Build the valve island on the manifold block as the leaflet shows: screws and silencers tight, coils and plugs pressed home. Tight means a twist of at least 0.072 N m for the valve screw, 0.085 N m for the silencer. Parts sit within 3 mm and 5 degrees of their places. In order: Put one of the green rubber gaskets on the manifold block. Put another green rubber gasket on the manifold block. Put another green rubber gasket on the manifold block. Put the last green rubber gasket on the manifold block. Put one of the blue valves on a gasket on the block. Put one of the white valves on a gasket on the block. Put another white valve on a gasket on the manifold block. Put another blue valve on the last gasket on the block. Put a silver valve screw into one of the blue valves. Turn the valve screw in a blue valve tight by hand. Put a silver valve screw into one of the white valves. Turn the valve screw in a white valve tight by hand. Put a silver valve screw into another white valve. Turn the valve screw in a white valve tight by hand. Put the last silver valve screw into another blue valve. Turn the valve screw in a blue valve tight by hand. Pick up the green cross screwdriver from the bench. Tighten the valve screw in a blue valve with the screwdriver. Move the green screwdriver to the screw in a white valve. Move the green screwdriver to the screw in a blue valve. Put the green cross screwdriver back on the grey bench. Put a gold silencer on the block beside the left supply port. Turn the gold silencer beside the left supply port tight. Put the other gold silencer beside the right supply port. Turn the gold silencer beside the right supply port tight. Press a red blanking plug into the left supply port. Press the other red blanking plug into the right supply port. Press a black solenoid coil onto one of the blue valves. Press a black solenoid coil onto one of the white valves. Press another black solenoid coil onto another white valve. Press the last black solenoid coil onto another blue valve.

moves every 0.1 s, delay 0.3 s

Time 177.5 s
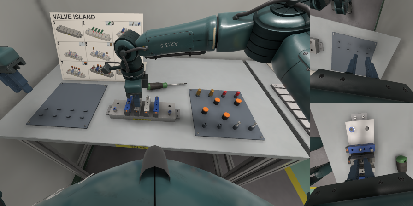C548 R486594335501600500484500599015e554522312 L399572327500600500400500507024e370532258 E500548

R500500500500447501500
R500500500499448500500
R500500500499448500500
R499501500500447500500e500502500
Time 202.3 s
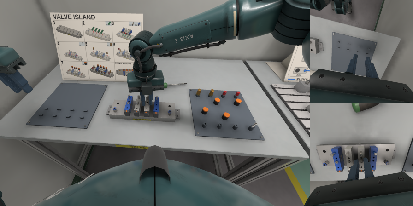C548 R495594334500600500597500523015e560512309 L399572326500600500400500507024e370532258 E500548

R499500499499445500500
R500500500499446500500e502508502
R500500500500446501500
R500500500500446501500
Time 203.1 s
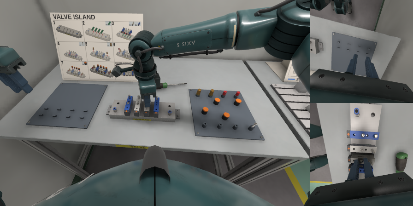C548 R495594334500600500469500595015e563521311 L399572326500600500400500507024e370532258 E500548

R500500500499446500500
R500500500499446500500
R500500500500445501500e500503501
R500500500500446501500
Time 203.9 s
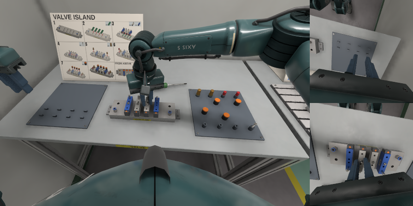C548 R495594334500600500408500462015e564526312 L399572327500600500400500507024e370532258 E500548

hold
R500500500500500500485
hold
hold
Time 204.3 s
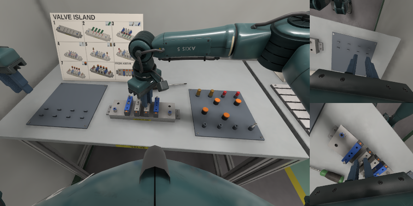C548 R495594334501600500437501423015e565528312 L399573326500600500400500507024e370532258 E500548

R500500500
R500500500500504500500
R500500500500523500500
R500500500500544500500
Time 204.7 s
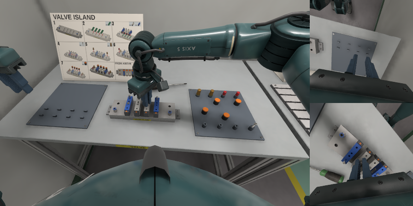C548 R495594334501600500437500423008e565528312 L399573326500600500400500507024e370532258 E500548

R500500500500553499500e498493499
R500500500500554499500
R500500500500554500500
R500500500501554500500
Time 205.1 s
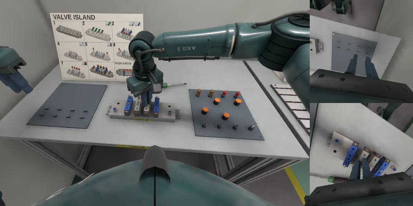C548 R495594334500600500414500449008e565527312 L399573326500600500400500507024e370532258 E500548

R500500500500555499500
R500500500500555500500e496492499
R500500500500555500500
R500500500500554499500
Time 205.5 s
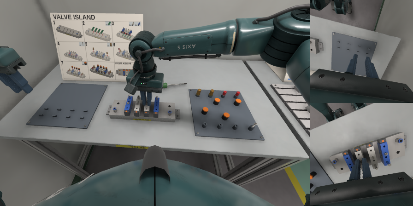C548 R495594334500600500404500528008e564524312 L399572326500600500400500507024e370532258 E500548

R500500500500554499500
R500500500500554500500
R500500500501555500500e496490498
R500500500500555499500
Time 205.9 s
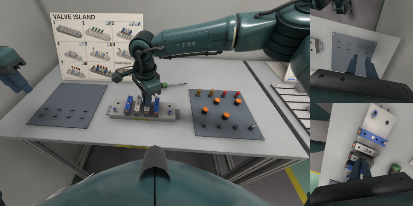C548 R495594334500600500456500590008e563521311 L399572326500600500400500507024e370532258 E500548

R500500500500555499500
R500500500500555500500
R500500500501554500500
R500500500501555499500e494487496
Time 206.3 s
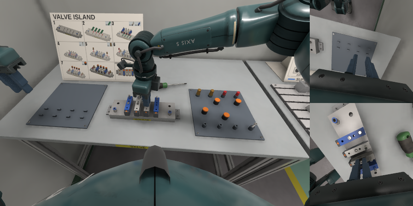C548 R495594334500600500536500593008e562518311 L399572327500600500400500507024e370532258 E500548

R500500500500555499500
R500501500500554500500
R500501500500554500500
R500501500500555499500
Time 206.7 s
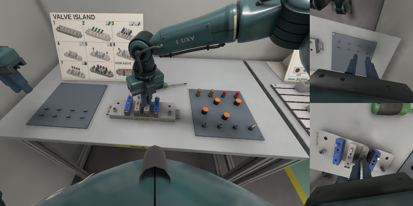C548 R495594334500600501593500537008e560514309 L399572326500600500400500507024e370532258 E500548

R500501500500555499500e490486494
R500501500500554500500
R500501500500555500500
R500501500500555499500
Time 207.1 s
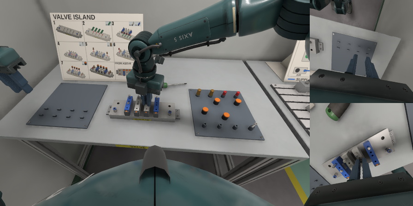C548 R495594334500600501590500456008e558509308 L399572327500600500400500507024e370532258 E500548

R500501500500555499500
R500501500500551500500
R500501500500531500500
hold
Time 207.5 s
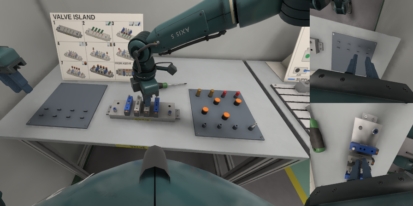C548 R495594334500600500529500404008e553503305 L399572326500600500400500507024e370532258 E500548

hold
R500501500500500500500
hold
hold
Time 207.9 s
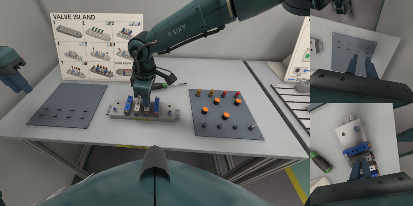C548 R495594334500600500480500402008e550500303 L399572327500600500400500507024e370532258 E500548

R500501500500476500510
R500501500500453500507
R501500501500445500500
R500499500500445500500
R500499500500445500500
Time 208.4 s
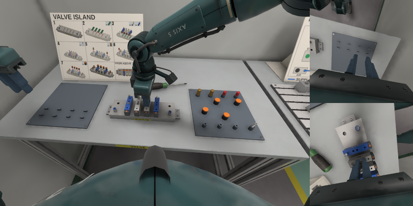C548 R495594334500600500493500400011e551501304 L399572327500600500400500507024e370532258 E500548

R500500500500445500500
R500500501500446500500
R499500500500445500500
R500500500499445501500
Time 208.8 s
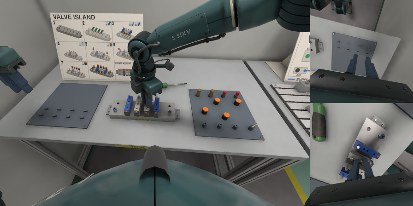C548 R495594334501600500569500428015e556507307 L399572326500600500400500507024e370532258 E500548

R500500500499445500500e505509503
R500500500500445500500
R499500499500445501500
R500500500500446501500
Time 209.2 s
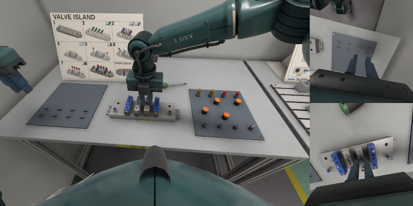C548 R495594334500600500600500502015e560512309 L399572327500600500400500507024e370532258 E500548

R500500500500446500500
R500500500500445500500e501507502
R500500500500445500500
R500500500500445500500
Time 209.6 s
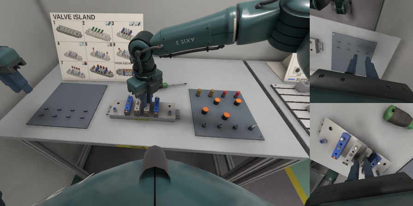C548 R495594334500600500566500575015e562517310 L399572326500600500400500507024e370532258 E500548

R500500500500446500500
R500500500499446501500
R500500500499445500500e502505501
R500501500500445500500
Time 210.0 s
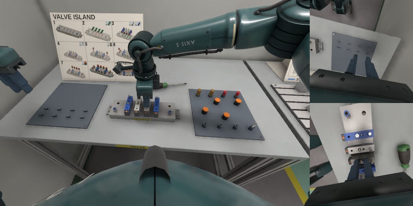C548 R495594334501600501489499599015e563520311 L399572326500600500400500507024e370532258 E500548

R500500500500445500500
R500500500500445500500
R500500500500445501500
R500500500500445501500
